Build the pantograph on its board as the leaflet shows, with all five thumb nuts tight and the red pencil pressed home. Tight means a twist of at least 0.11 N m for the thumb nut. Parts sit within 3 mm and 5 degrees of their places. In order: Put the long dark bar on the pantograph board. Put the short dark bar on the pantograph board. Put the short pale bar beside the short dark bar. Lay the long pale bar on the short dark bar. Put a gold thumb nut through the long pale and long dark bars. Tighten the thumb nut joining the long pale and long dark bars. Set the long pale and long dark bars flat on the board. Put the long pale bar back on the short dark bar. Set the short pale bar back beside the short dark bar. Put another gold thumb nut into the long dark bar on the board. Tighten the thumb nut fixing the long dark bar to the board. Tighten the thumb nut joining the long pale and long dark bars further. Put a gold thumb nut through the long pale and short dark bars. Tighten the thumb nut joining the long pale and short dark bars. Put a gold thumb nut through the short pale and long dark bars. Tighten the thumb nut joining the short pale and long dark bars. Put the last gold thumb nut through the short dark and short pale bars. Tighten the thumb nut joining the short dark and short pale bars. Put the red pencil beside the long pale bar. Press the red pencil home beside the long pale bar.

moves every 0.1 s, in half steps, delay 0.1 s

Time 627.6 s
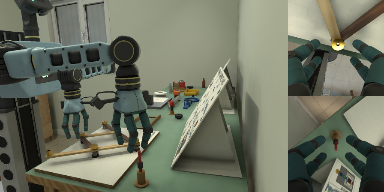C511 R490552373503600500447502585035t519474631i519526631m481526631r481473631e414499382 L431567442502600498498498400057t518537631i519464631m481463631r481537631e451507514

L499498503500364500500
L499498503498364501500
L499498503498364501500e496520499
L499500503499364498500
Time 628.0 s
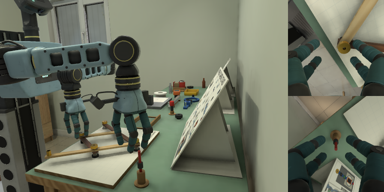C511 R490552373503600500447502585035t519474631i519526631m481526631r481473631e414499382 L431567441503600499570497429057t518537631i519464631m481463631r481537631e451508514

L499500503500364500500
L499500503500364500500
L499498503498362501500
L499498503497362499500
